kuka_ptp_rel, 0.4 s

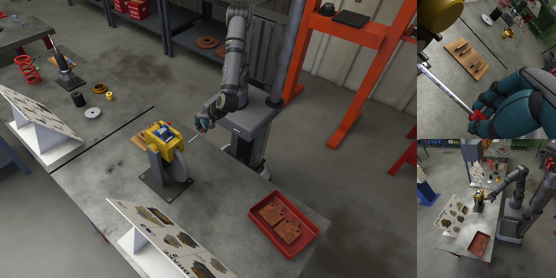R joints -8 3 23 130 -35 71 139, 336 47 198, 3 1 -100, 2 -100 -1, 9, tips 12 27 105, 21 48 105, 5 48 105. Torso joints 530. Base. Camera 904 569 987, -51 -44 -74, -65 76 0

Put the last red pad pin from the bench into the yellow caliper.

PTP_REL {A1 2.29, A2 -6.30, A3 -2.75, A4 -6.36, A5 1.21, A6 6.48, A7 -10.94}
GRIP(0.0)
